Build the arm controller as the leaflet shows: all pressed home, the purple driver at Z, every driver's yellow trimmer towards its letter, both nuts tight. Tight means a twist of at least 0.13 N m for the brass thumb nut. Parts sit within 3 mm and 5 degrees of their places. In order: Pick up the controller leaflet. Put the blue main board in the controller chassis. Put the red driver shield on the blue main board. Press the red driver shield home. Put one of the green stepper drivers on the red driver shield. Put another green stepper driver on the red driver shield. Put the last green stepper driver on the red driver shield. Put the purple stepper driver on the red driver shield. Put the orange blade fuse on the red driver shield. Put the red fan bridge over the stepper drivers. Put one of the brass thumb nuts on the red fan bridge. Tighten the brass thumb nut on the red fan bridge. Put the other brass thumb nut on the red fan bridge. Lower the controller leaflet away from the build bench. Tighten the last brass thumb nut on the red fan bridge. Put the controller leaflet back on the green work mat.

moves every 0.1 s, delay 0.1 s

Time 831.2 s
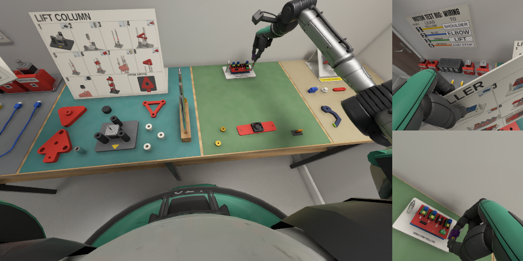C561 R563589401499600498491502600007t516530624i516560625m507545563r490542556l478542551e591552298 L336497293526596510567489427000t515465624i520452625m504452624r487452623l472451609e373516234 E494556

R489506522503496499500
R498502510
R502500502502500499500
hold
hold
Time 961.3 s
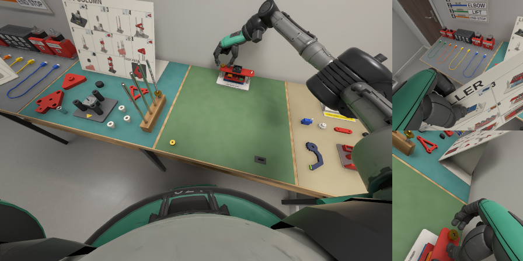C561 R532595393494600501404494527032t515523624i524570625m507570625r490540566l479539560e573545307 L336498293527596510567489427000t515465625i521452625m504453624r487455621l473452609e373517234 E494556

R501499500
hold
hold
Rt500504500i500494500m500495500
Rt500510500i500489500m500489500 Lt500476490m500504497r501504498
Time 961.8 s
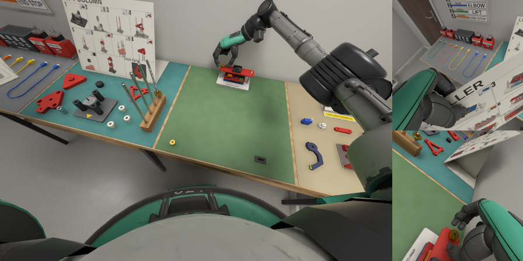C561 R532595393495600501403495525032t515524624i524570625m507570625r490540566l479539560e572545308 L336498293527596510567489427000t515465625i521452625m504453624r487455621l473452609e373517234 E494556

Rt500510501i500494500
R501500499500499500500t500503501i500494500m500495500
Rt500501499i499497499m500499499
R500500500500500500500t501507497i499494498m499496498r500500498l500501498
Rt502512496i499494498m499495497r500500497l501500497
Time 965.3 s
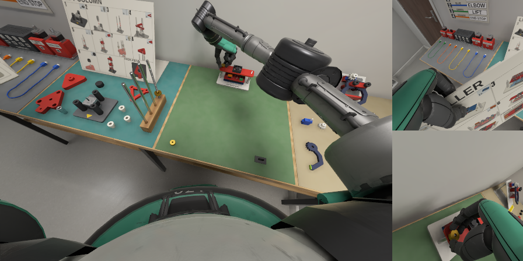C561 R532595393505600501596495527014t512532624i524559625m506561625r490543556l478542551e545543310 L336498293526596510567489427000t515465624i521452625m504453624r488455621l473452609e373517234 E494556

R500500500500500500500
hold
Rt508517495
hold
Lm500504497r501504497
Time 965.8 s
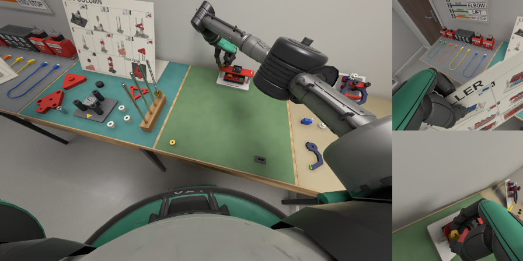C561 R532595393505600501596495527014t512532624i524559625m506561625r490543556l478542551e545542310 L336498293527596510567489427000t515465624i521452625m504453624r488455621l473452609e373517234 E494556

Rt507515496i499493498m499492497
Rt503506499i499497499m500497499
Rt499500500i500501500m501500500
Rt500499500m501501500 Lm500503499
Rt501498500i500502500m500502500
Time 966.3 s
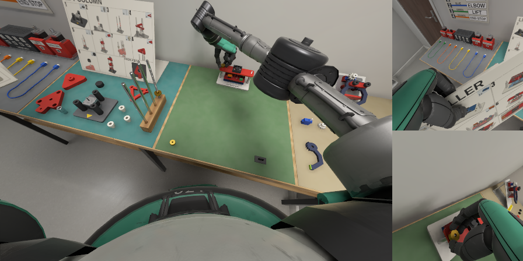C561 R532595393505600501596495527016t511530624i524560625m507562626r490543556l478542551e545542310 L336498293527596510567489427000t515465624i521452625m504453623r487456620l473452609e373517234 E494556

Rt501498500i500502500
Rt501496500i500505500m500505500
R501499499t501494500i500508500m500507500r500500503l500499501
Rt502496500r500500504l501498505
Rt502498500r501496505l500499504
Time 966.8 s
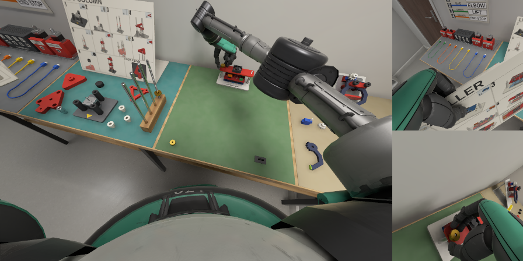C561 R532595393505600501596495527029t513524624i524568625m507569626r490543558l478541551e545543310 L336498293527596510567489427000t515465624i521452625m503453624r487455620l473452609e373517234 E494556

R501500500500499500500r500498505l501499506
R501498500500491500500r500500503
R501496499500479500500r500501503l501499504
R502496498500466501500r500500502l500500502
R502496498500456501500l500500501
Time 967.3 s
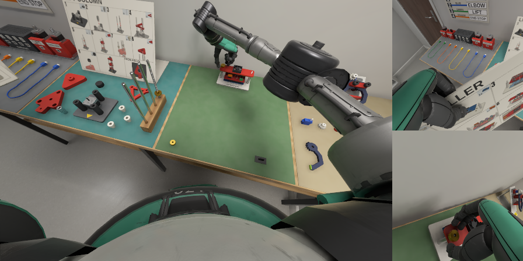C561 R532594393505600502588494547032t514523624i524570626m507571626r490541564l479539559e561546309 L336498293527596510567489427000t515465624i521452625m503453624r487455620l473452609e373517234 E494556

R502496498500451500500r500499501e561502487
R501498498500450500500e554498485
R500499499499449501500
R500500499499449501500
R501498500500450501500
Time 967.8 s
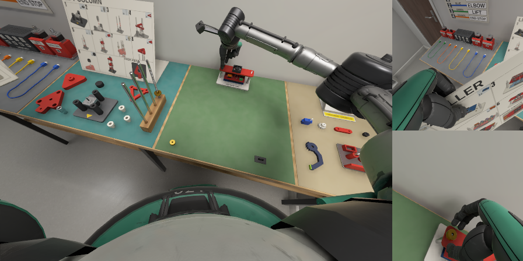C561 R532593392502600504515496599032t514523624i524570626m507571626r490540566l479539559e587546302 L336498293527596510567489427000t515465624i521452625m503453624r487455620l473452609e373517234 E494556

R502499501500451502500e520495490
R502500502501454502500
R502501502501458502500
R501502502501463501500
R500503501500474501500
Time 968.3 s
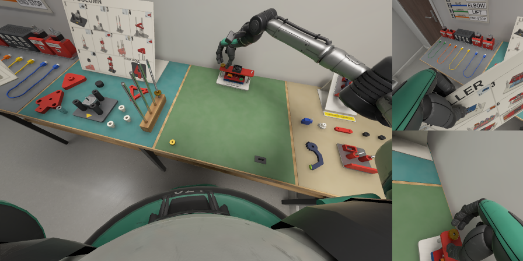C561 R532594392498600504436496577032t514523624i524570626m507571626r490540566l479539559e590546300 L336497293527596510567489427000t515465624i521452625m503453624r487455620l473452609e373516234 E494556

R500503501500485501500 Li498518491r501503499
R500502500500493501500
hold
hold
Rt501500501
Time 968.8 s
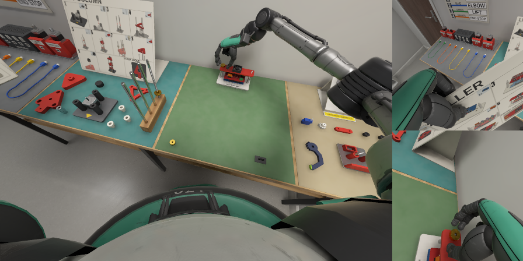C561 R532595392496600503421495562032t514524624i524570626m507571626r490540566l479539559e588547301 L336498293527596510567489427000t515465624i521452625m503453624r487455621l473452609e373516234 E494556

Rt501503501i500495500m500495500
R501500501t501509500i500490500m500490500
Rt501505500i500496500m500496500
R500500501t501510498i499496499m500496498r500500499l500500499
R500500501500503500500t501516495i498493497m499493496r500500497l500500497
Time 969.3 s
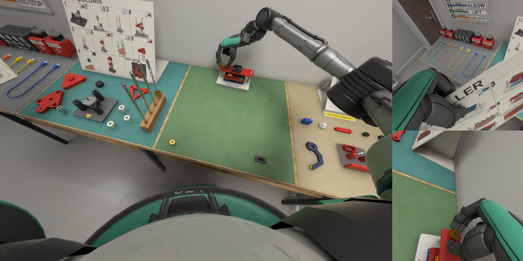C561 R532595392496600503422495562019t515529625i524563626m507564626r490540566l479539559e587547301 L336498293527596510567489427000t515465624i521452625m503453624r487455621l473452609e373516234 E494556

R501500501500509500500t502523491i498489496m499489495l501500497e506495497
R501499500501515500500t502522492m499491497r500500497
R500499500501518500500i498489497m500492497r500500497l501501498
R500499501500519500500l500500498
R500499501500518500500r500500497l500500498
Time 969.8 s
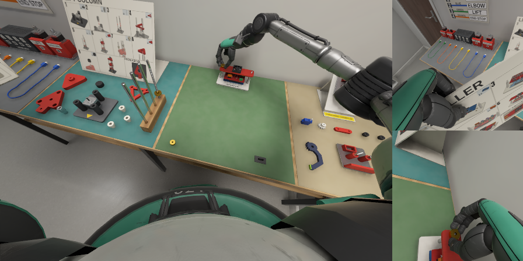C561 R532595393497600504438495578014t514533624i524561625m506562624r490540561l479540555e591545300 L336498294527596510567489427000t515465624i521452625m503453624r487455621l473452609e373517234 E494556

R500499501501516500500t504521492l500500498
R501499500500515500500r500501497l500501498
R501499500500515500500
R501499500500514500500
R500499500500514500500t508520493m499489496r499501499l500501499
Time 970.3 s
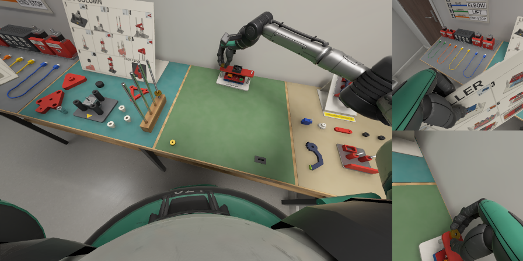C561 R532595393498600505463495593013t511534623i523561625m506563625r490541558l479540553e592545299 L336498293527596510567489427000t515465624i521452625m503453624r487455621l473452609e373517234 E494556

R500499500500514500500
R500499499500513500500
R500499499500509500500t509520493r500501499l500501499
R500499499500506500500
R500499499500505500500
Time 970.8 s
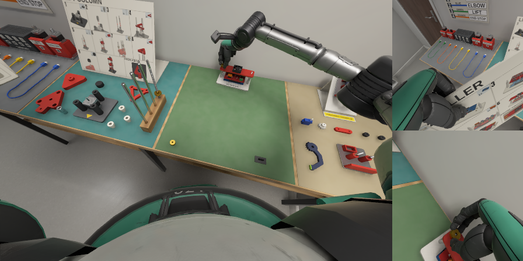C561 R532595393499600505483495598013t512534623i523560625m506563625r490542556l478542551e591545300 L336498294527596510567489427000t515465624i521452625m503453624r487455621l473452609e373517234 E494556

R500499499500505500500 Lt499476490m501504497
R500499499500505500500
R500499499500505500500t510520492m500488494r500501500e498496502
R500499499500505500500
R500499499500505500500
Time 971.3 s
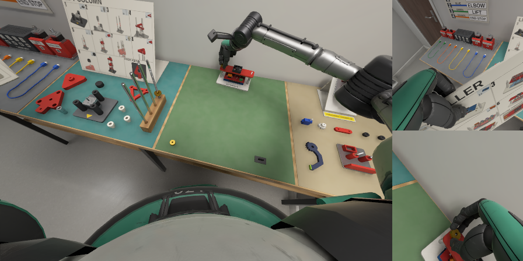C561 R532595393499600505492494600013t514534623i523560625m506564625r490543556l478542551e590544300 L336498294527596510567489427000t515465624i521452625m504453623r487455621l473452609e373517234 E494556

R501500499500505500500t503518493m500487494
R502500499500505500500t498514495i499491496m500486494
R503501498499505499500t494512495i499493497m500488495
R503501498499506499500t494510496m499489496
R503502498500509500500t493505499i500498500m499491498
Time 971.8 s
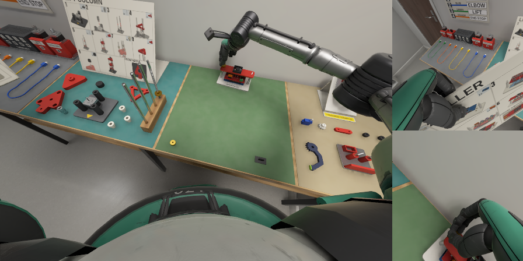C561 R531595393500600506501494600000t523544620i523556623m506562624r490543556l478542551e588545301 L336498294527596510567489427000t515465624i521452625m504453623r487455621l473452609e373517234 E494556

R504502498500513500500t493499501i500500501m500494499r500500501l501499501
R504502498499514499500t493495502i501503501m500496499r500499502l501499502
R504502498499514499500r500499503l501498503
R504503498499515499500r500499503l500499503
R504503497499513500500
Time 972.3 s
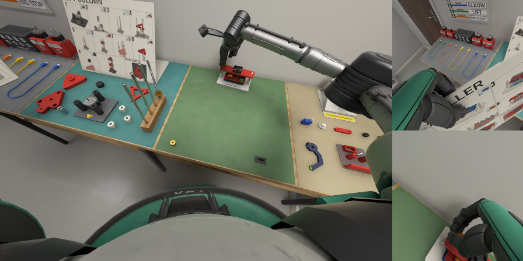C561 R531594393501600506524494597005t522541622i523558624m506564626r490542559l479540554e584545304 L336498294527596510567489427000t515465624i521452625m504453623r487455621l473452609e373517234 E494556

R504503497499507500500r500499502l500500502
Rt495499500i500499500
R503504498499501499500
hold
hold
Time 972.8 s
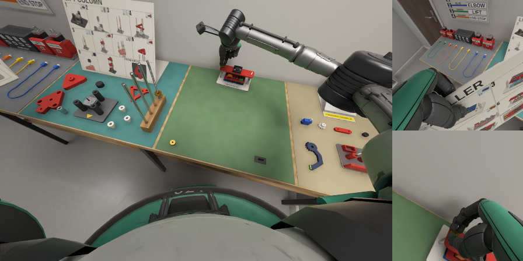C561 R531594393501600506533494594006t520540622i524559625m506564625r490541561l478540556e582545304 L336498294527596510567489427000t515465624i521452625m504453623r487455621l473452609e373517234 E494556

R501500500500500500500
hold
hold
Rt498502500i499499500m500495499 Li498519490m501503498
R500500500500500500500t498503499m500494498
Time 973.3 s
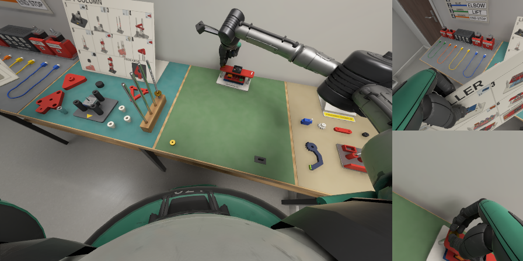C561 R531594393501600506533494594006t518539622i524558625m506563625r490541561l478540556e582545304 L336498294527596510567489427000t515465624i521452625m504453623r487455621l473452609e373517234 E494556

Rt498504499i499498499l501500499
Rt498505498i500498499m500493497r500501499
R501500499t498506498i500498499
Rt499507498r500501499l500500499
Rt498503499i500501500m500495498l501500500
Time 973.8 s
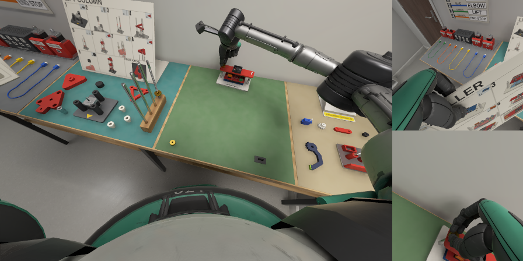C561 R531594393501600506533494594005t518539623i523556624m506562626r490541561l479540555e582545304 L336498294527596510567489427000t515465624i521452625m505453623r487455621l473452609e373517234 E494556

Rt498494501i501508501m500501499r500500502l500500502
Rt497486502i501513502m500507500r499501503l500498503
Rt497484502i501512502m500508500r499501503l500498503
Rr500500502l500499502
Ri500502500m500502500l500500502
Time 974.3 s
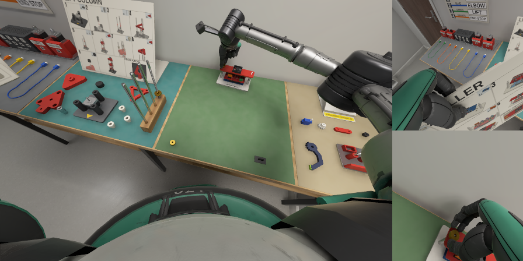C561 R531594393501600506533494594028t515526625i524569626m506569625r490542563l479538558e582545304 L336498294527596510567489427000t515465624i521452625m505453623r487455621l473452609e373517234 E494556

R500499500t500499500r500499501
R500499500500499500500r500499501 Lm500503499r502504498
R501500499499492500500
R503502498499482499500r500499501
R503501498499471500500 Lr500503498
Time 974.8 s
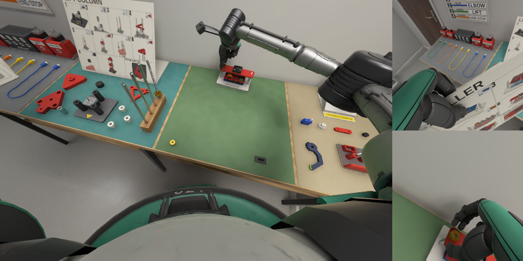C561 R532594393501600505525495597032t515523625i524570626m506570625r490541565l478539560e585545303 L336498294527596510567489427000t515465624i521452625m505453624r489455621l473452609e373517234 E494556

R503498499500462500500
R502497500500458501500
R501498500500457501500
R501500500500457501500
R501502501500458501500
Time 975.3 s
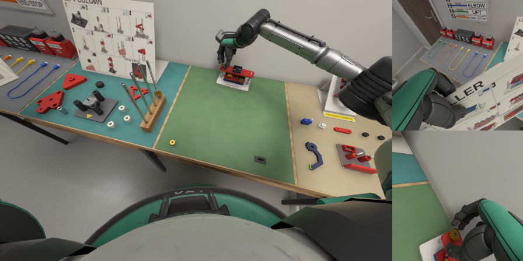C561 R532594393499600504454496589032t515523625i524570626m506570625r490540566l478539560e592546299 L336498294527596510567489427000t515465624i521452625m505453624r488455621l473452609e372517234 E494556

R500503501501468501500e489502506
R500503500501480501500
R500502500500490501500
hold
hold
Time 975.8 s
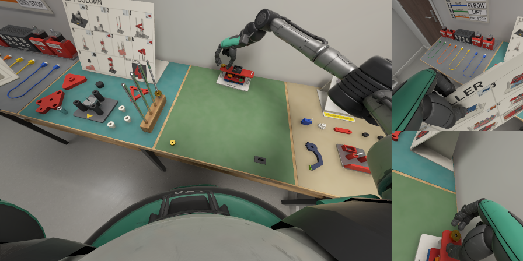C561 R532595393496600503422495562032t515523625i524570626m506570625r490540566l478539560e587547302 L336498294527596510567489427000t515465624i521452625m505453624r488455621l473452609e373517234 E494556

hold
R501501501t500504500i500495500m500496500
R501500503t500510500i500490500m500490500
Rt500504499i500498499m500499499 Lt500475490r501504498
R501501501500501500500t501511497i499495498m500495498r500500499l501501499
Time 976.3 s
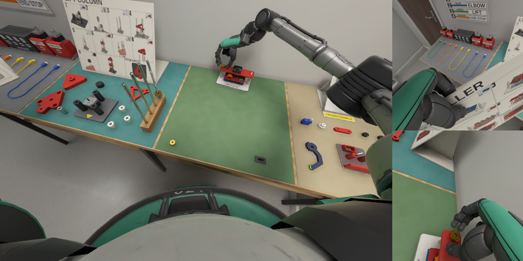C561 R532595394496600503422495562020t515529625i524563626m506564626r490540566l478539560e587547302 L336498294527596510567489427000t515465624i521452625m505453624r488455621l473452609e373517234 E494556

R501501500500508500500t501519494i498492497m500492497r500500497l501500497
R501500500500515500500t502524492i498488497m500488496l501500497
R500499500501518500500r500500497l501500497
R500499500501518500500r500500497l501501497
R500499500500518500500
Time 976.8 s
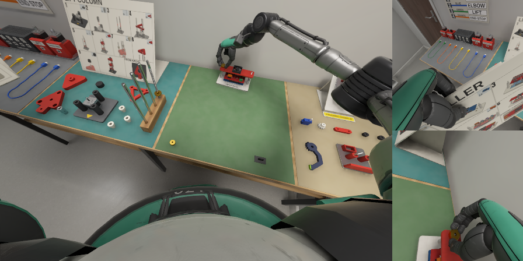C561 R533595393497600504437495577014t513532624i523561625m507562624r490540562l479539556e591546300 L336498294527596510567489427000t515465624i521452625m505453624r488455621l473452609e373517234 E494556

R500499500500517500500t506522492r500500497l500500498
R500500500500515500500t507522492m499491496l500500498
R500500501500514500500t509522492r500501497l500500498
R500499501500514500500e500496501
R500499500500514500500
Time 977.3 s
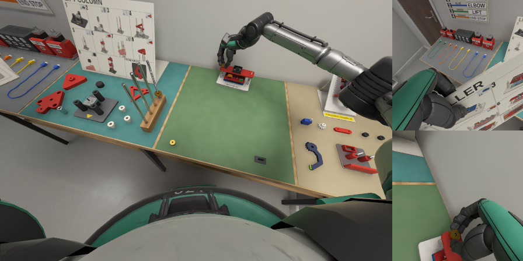C561 R533595394498600505462495592013t511533623i524561625m506560624r490541558l479540552e592545300 L336498294527596510567489427000t515465624i521452625m505453624r488455621l473452609e373517234 E494556

R499499500500510500500t510522492i498490496m499493497r500501499l500501499
R499499500500507500500
R499499500500505500500
R499499500500504500500t511522492i498489496m500495498r499501499l500501499
R498500500500504500500
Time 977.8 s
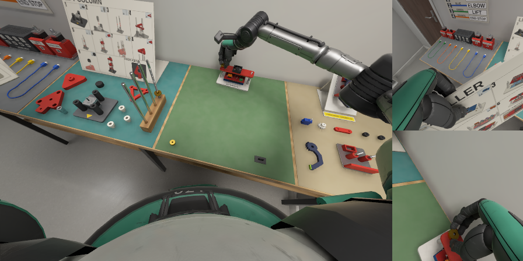C561 R533595393499600505477495597013t513533624i524561625m505559623r490542557l478541551e591544300 L336498294527596510567489427000t515465624i521452625m505453624r488455621l473452609e373517234 E494556

R498500500500505500500
R498499500500509500500
R499499501500512500500 Lt501475490
R499499501500510500500
R499499501500506500500
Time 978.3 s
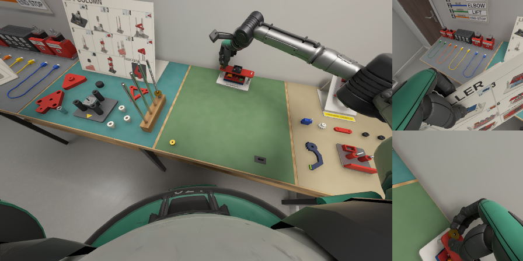C561 R533595393500600505492495599013t515533624i524561625m505560624r490542556l478541551e590544301 L336498294526596510567489427000t515465624i521452625m505453624r488455621l473452609e373517234 E494556

R499499500500505500500
R500500500500505500500
R500500500500505500500
R500500499500505500500
R501500499500505500500t501519493m500491497r500501500
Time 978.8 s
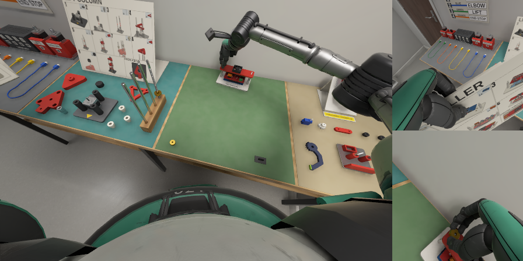C561 R532595394500600506501494600012t520535623i524561625m505562624r490542556l478541551e588545301 L336498294527596510567489427000t515465624i521452625m505453624r488455621l473452609e373517234 E494556

R501500500500504500500
R501500500500504500500
R501500499500505500500
R500500499499505500500t500518493m500490496
R500500499499506500500
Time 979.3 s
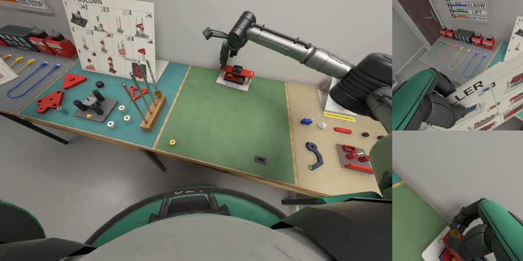C561 R533595393501600506509494599012t519535623i524561625m505562625r490543556l478541551e587545302 L336498294527596510567489427000t515465624i521452625m505453624r488455621l473452609e373517234 E494556

R500500499500509500500e495497503
R501500499500512500500
R500499499500514500500
R500499500500513500500
R501500500500508500500t501519493i498488496m501486494
